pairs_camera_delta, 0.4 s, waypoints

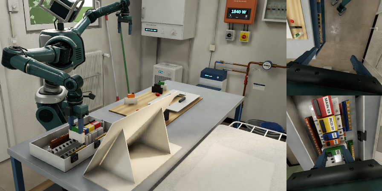R -292 145 1155, -4 94 34, 84 22 -50, 44. L -141 -476 1998, -3 94 33, -70 -26 67, 110. Base. Camera 624, 4 -94 -34

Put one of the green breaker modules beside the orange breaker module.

R: position x=+2 y=+4 z=+4 grip=-13 | L: position x=+0 y=+0 z=+0 | base forward=+0 left=+0 turn_left=+0.0
